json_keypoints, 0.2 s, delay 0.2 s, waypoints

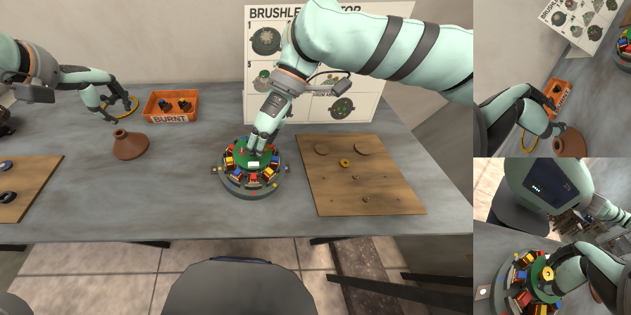R 429 -38 949, 0 0 -100, -76 65 0, 29, tips 13 18 104, 20 60 106, 5 60 105. L 465 273 1002, 0 0 -100, -97 26 0, 16, tips 13 -19 104, 13 -59 105, 6 -36 62. Base. Head 3 41. Camera 215 6 1231, 54 4 -84, 6 -100 -1
{"right": {"points": [428.3, -38.6, 1069.4, 447.4, -54.3, 949.4, 409.8, -22.2, 949.4], "thumb": [12.7, 18.1, 104.5], "index": [20.0, 60.1, 105.5], "middle": [5.1, 60.1, 105.3]}, "left": {"points": [465.1, 273.2, 1121.6, 447.5, 277.9, 1001.6, 482.3, 268.4, 1001.5], "thumb": [13.2, -18.9, 104.3], "index": [12.9, -58.9, 105.2], "middle": [5.5, -36.2, 62.0]}, "base": [0.0, 0.0, 0.000], "head": [0.059, 0.721]}

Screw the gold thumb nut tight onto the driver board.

{"right": {"points": [431.1, -38.5, 1069.4, 451.5, -51.2, 949.2, 409.7, -25.1, 949.5], "thumb": [12.7, 17.6, 104.5], "index": [20.0, 60.0, 105.5]}, "left": {"points": [465.6, 272.9, 1121.6, 448.0, 277.7, 1001.6, 482.9, 268.2, 1001.5], "thumb": [13.5, -19.1, 103.9], "index": [12.9, -58.7, 105.2], "middle": [5.5, -37.0, 61.6]}, "base": [-0.3, -0.3, 0.000], "head": [0.059, 0.722]}
